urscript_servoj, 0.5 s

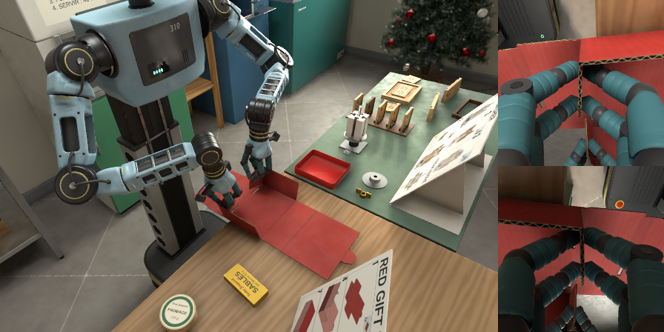R joints 22 33 -54 114 -138 89 52, 356 -76 874, 1 19 -98, -99 -11 -3, 0, tips 19 -7 130, 19 8 130, -19 8 129, -19 -6 129. L joints 35 36 -68 112 -131 83 59, 357 61 876, 0 -19 -98, 99 -13 3, 0, tips 19 7 130, 19 -8 130, -19 -8 129, -19 6 129. Torso joints 800. Base. Camera 867 -534 1578, -51 57 -65, 77 63 -6
servoj([0.3798, 0.5709, -0.9352, 1.9875, -2.4035, 1.5559, 0.9019]) # right
rq_move(255) # right
set_thumb([0.019, -0.007, 0.130]) # right
set_index([0.019, 0.008, 0.130]) # right
set_middle([-0.019, 0.008, 0.129]) # right
set_ring([-0.019, -0.006, 0.129]) # right
servoj([0.6082, 0.6200, -1.1823, 1.9603, -2.2810, 1.4431, 1.0293]) # left
rq_move(255) # left
set_thumb([0.019, 0.007, 0.130]) # left
set_index([0.019, -0.008, 0.130]) # left
set_middle([-0.019, -0.008, 0.129]) # left
set_ring([-0.019, 0.006, 0.129]) # left
set_torso([0.800])
set_base([0.000, 0.000, 0.0000])

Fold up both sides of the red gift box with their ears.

servoj([0.3562, 0.7845, -0.9520, 2.0830, -2.2384, 1.3228, 0.3381]) # right
set_thumb([0.019, -0.006, 0.129]) # right
set_index([0.019, 0.007, 0.129]) # right
set_middle([-0.019, 0.007, 0.129]) # right
set_ring([-0.019, -0.006, 0.128]) # right
servoj([0.5973, 0.8169, -1.2142, 2.0555, -2.1594, 1.2109, 0.4412]) # left
set_thumb([0.019, 0.006, 0.130]) # left
set_index([0.019, -0.007, 0.130]) # left
set_middle([-0.019, -0.007, 0.129]) # left
set_ring([-0.019, 0.005, 0.128]) # left
set_base([0.000, 0.000, -0.0001])
